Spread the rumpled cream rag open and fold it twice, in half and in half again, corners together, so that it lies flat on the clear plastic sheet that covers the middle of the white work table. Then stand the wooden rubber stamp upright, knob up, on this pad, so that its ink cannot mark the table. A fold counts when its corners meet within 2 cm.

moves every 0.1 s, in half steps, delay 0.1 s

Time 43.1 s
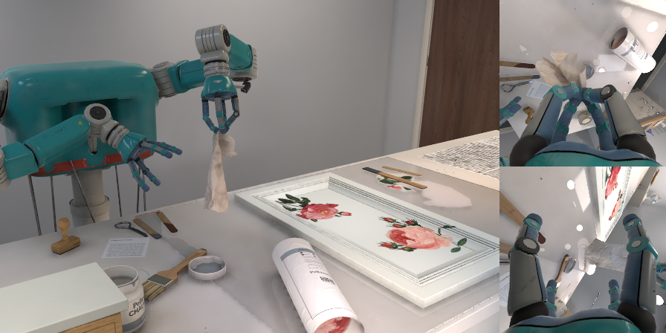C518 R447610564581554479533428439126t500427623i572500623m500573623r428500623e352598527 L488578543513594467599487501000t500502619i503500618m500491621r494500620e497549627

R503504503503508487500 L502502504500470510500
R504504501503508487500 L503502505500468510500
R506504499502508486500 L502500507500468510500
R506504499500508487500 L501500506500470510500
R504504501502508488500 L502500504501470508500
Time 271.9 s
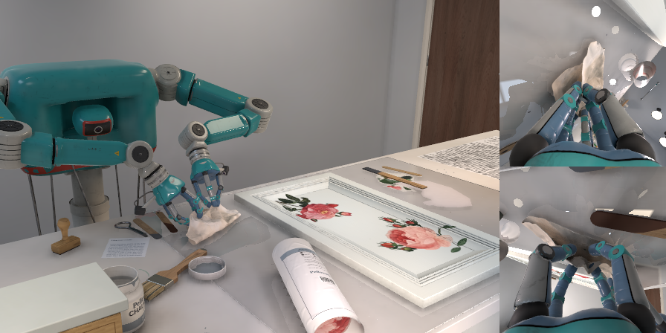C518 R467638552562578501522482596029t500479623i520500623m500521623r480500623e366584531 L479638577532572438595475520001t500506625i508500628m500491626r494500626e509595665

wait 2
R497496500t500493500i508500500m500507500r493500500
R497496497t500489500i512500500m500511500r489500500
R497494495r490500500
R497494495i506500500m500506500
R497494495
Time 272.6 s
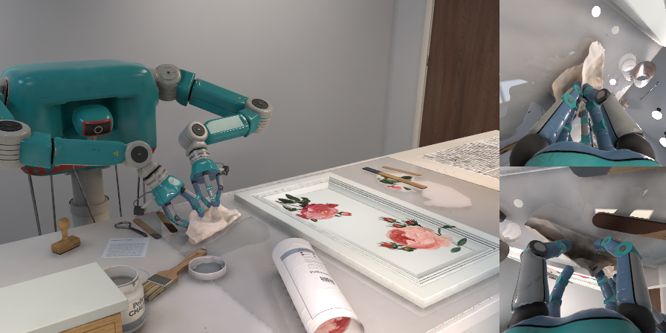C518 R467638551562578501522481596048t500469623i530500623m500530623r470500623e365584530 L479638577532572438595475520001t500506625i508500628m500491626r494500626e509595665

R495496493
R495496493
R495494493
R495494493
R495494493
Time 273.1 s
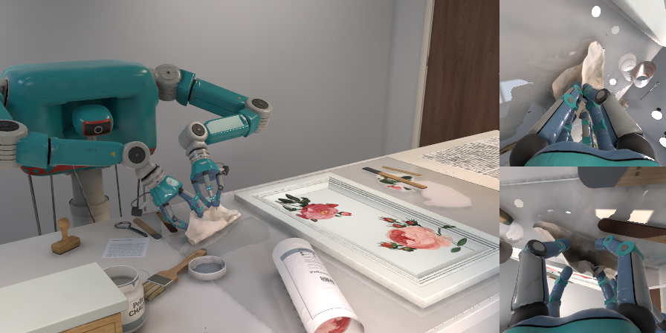C518 R466638549562578501522482596050t500468623i531500623m500532623r469500623e364583529 L479638577532572438595475520001t500506625i508500628m500491626r494500626e509595665

R497496495
R497496495
R497494495
R497494495
hold
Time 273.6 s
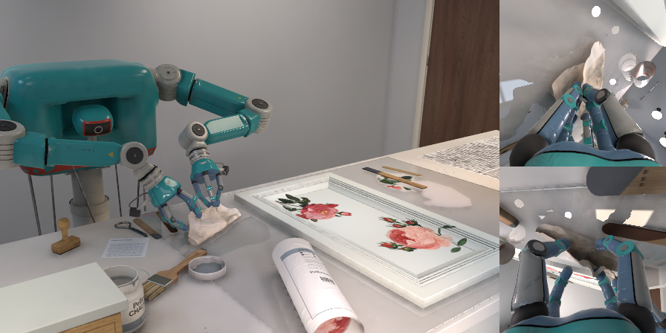C518 R465637547562578501522481596051t500468623i531500623m500533623r469500623e363583529 L479638577532572438595475520001t500506625i508500628m500491626r494500626e509595665

Rm500499500
hold
Rm500498500
hold
Rm500497499
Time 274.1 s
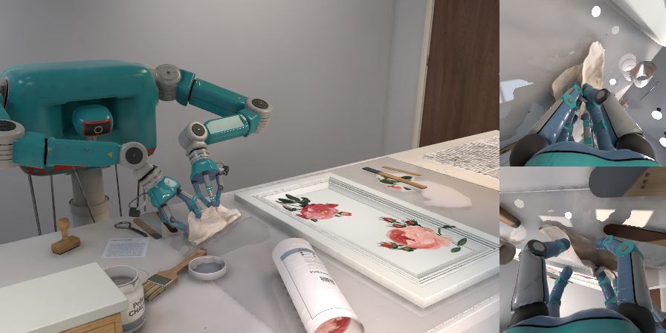C518 R465637546562578501522482596051t500468623i531500623m500533624r469500623e363583528 L479638577532572438595475520001t500506625i508500628m500491626r494500626e509595665

hold
hold
hold
hold
hold
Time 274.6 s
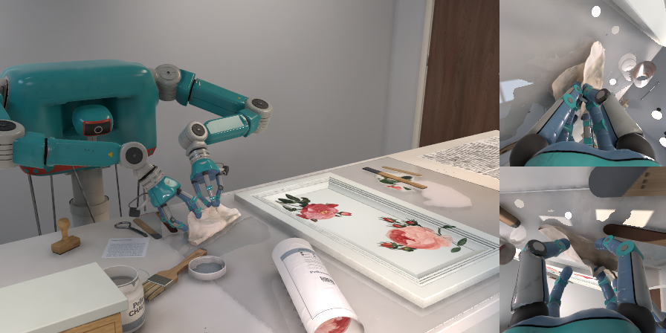C518 R465637547562578501522482596050t500468623i531500623m500532623r469500623e363583528 L479638577532572438595475520001t500506625i508500628m500491626r494500626e509595665

hold
hold
hold
hold
Rm500497499
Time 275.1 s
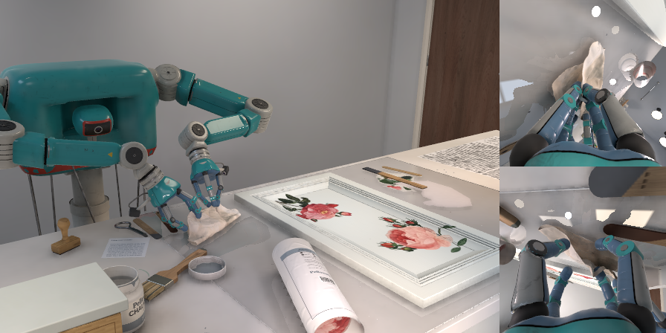C518 R465637547562578501522482596050t500468623i531500623m500532623r469500623e363583528 L479638577532572438595475520001t500506625i508500628m500491626r494500626e509595665

hold
hold
hold
Rm500498500
hold
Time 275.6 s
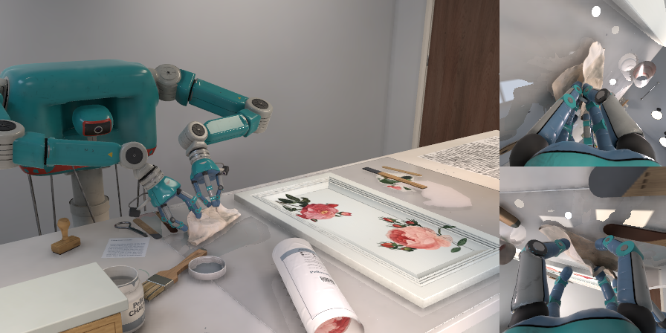C518 R465637547562578501522482596050t500468623i531500623m500532623r469500623e363583528 L479638577532572438595475520001t500506625i508500628m500491626r494500626e509595665

hold
hold
hold
hold
hold
hold
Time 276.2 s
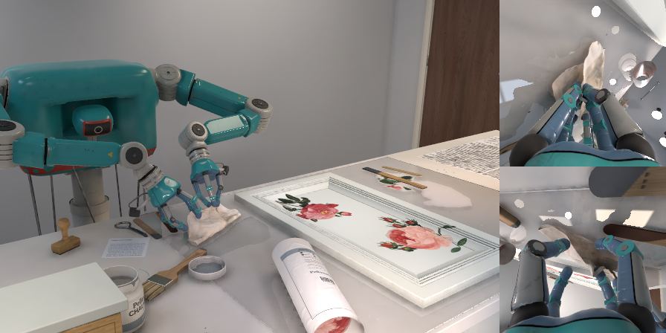C518 R465637547562578501522482596050t500468623i531500623m500532623r469500623e363583528 L479638577532572438595475520001t500506625i508500628m500491626r494500626e509595665

hold
hold
hold
hold
hold
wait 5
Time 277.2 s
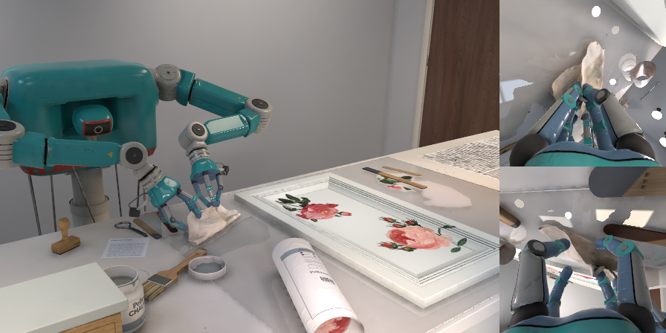C518 R465637547562578501522482596050t500468623i531500623m500532623r469500623e363583528 L479638577532572438595475520001t500506625i508500628m500491626r494500626e509595665

hold
Rm500498499
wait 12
L499498502
R500494503m500498500
R499494504 L497500503
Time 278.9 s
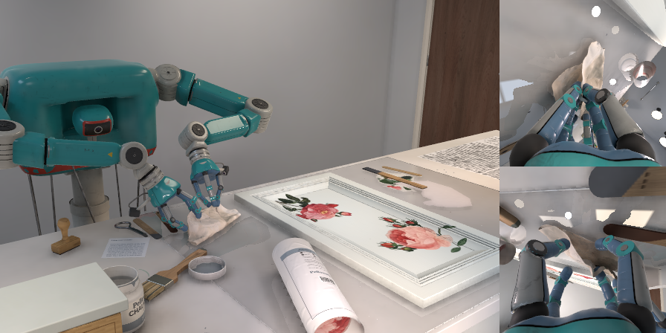C518 R465637547562578501522482596050t500468623i531500623m500532623r469500623e363583528 L479638577532572438595475520001t500506625i508500628m500491626r494500626e509595665

R499496504 L497500503
R497498503 L496502505
R497498503m500498500 L499502504
R497496503 L499502504
R499496504 L499500504
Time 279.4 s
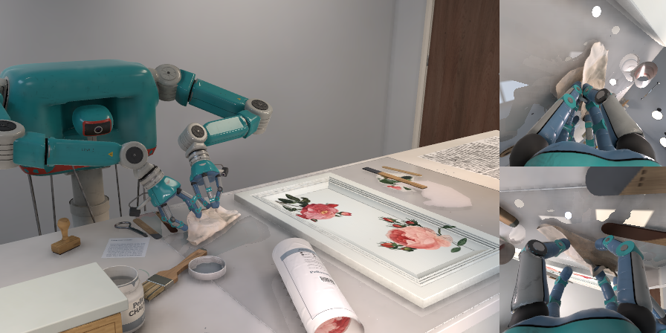C518 R465637547562578501522482596050t500468623i531500623m500532623r469500623e363583528 L479639577532572438595475520001t500506625i508500628m500491626r494500626e508596665

L496500505
L497500503
R499496502
hold
Rm500498499
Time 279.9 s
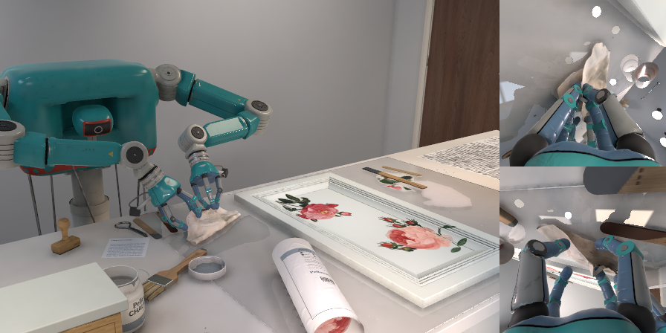C518 R465637548562578501522482596050t500468623i531500623m500531623r469500623e363583529 L479640578532572438595475520001t500506625i508500628m500491626r494500626e508596665

hold
hold
Rm500499499
hold
hold
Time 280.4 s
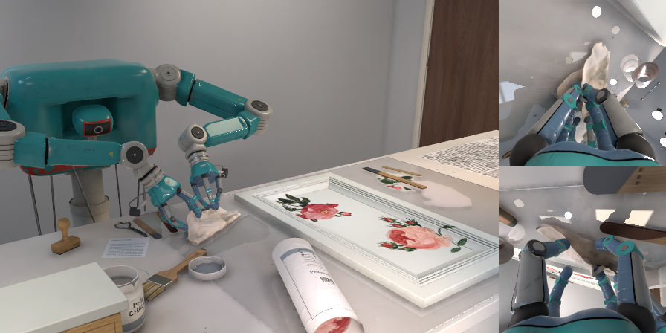C518 R465637548562578501522482596050t500468623i531500623m500531623r469500623e363583529 L479640578532572438595475520001t500506625i508500628m500491626r494500626e508596665

Rm500499500
Lt500491495i484500493m500512493r511500494
Lt500501497i495500496m500503496r501500497
Lt500512498i508500496m500492497r490500497
Lt500517499i515500496m500489498r486500498
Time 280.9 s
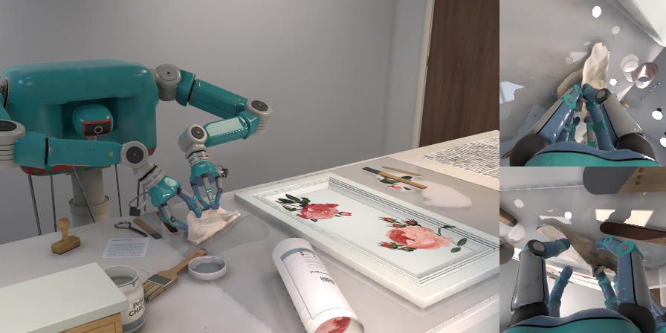C518 R465637548562578501522482596051t500468623i531500623m500532623r469500623e363583529 L479640578532572438595475520002t500506625i508500628m500491625r493500625e508596665

Lt500515499i514500494m500488499r485500499
Lt500507499i510500497m500492500r491500500
Rm500501500 Lt500501499i503500499r496500500
Lt500499500m500499500
hold
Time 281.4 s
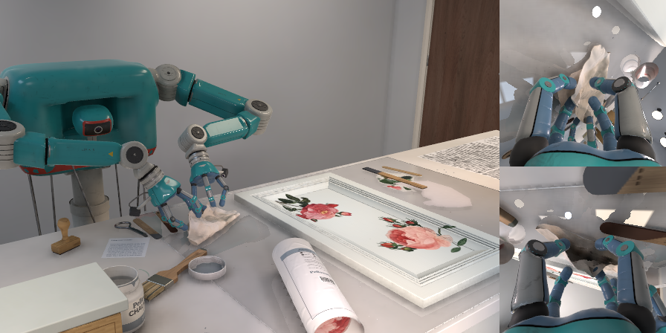C518 R465637548562578501522482596050t500468623i531500623m500531623r469500623e363583529 L479640578532572438595475520029t500522623i521500623m500479623r479500623e508596665

Lr501500500
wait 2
L497496503
L496494505
L496492507
L495490509
L493490512
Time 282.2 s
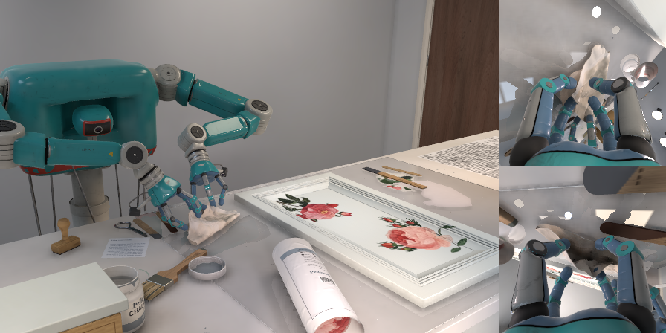C518 R465637548562578501522482596050t500468623i531500623m500532623r469500623e363583529 L478640579532572438595475520028t500521623i521500623m500479623r480500623e508596666

L493490515
L492488519
L491484521
L492482516
L495480512e507486501
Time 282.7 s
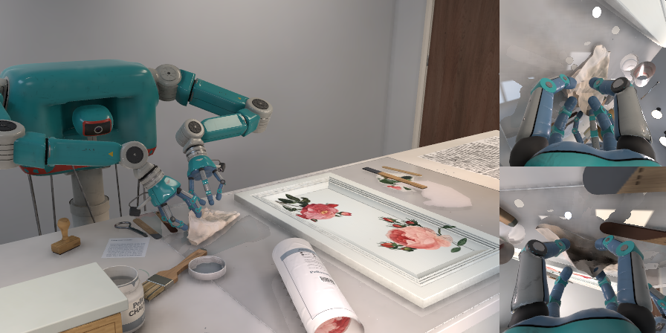C518 R465637548562578501522482596050t500468623i531500623m500532623r469500623e363583529 L476637583532572438595475520028t500521623i521500623m500479623r480500623e509595668

Re501494498 L499478507
L501478506
L500478503
L500482503
L500488503
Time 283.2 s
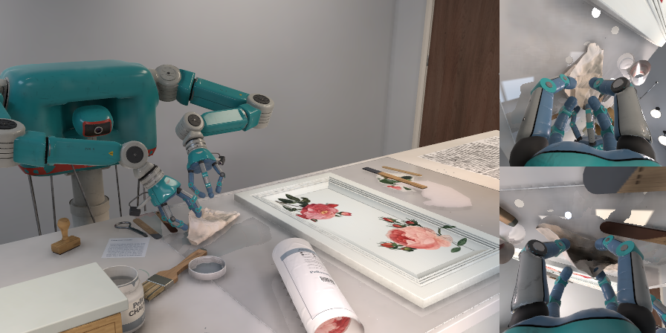C518 R465637548562578501522482596050t500468623i531500623m500532623r469500623e363582528 L476632584532572438595475520028t500521623i521500623m500479623r480500623e510592668

hold
hold
L501494496502504501500t500496500i497500500m500503500r504500500
L505492491500510503500i496500500m500504500
R499496502 L507492488502514504500t500496500i496500500m500504500r504500500
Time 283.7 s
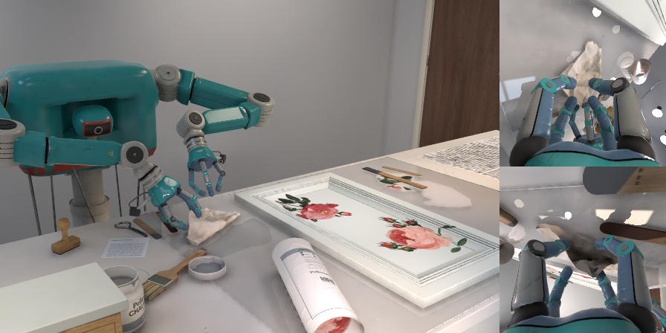C518 R465637548562578501522482596050t500468623i531500623m500532623r469500623e363582528 L476631584530573438595476517025t500519623i520500623m500480623r481500623e510591669

L507492488503514505500t500496500i496500500m500504500r505500500
L508490484502516507500t500496500i496500500m500504500r505500500
L508490481502520507500t500496500i496500500m500504500r505500500
L507492480504520508500t500496500i495500500m500505500r505500500
L506492477504520508500t500496500i495500500m500505500r505500500
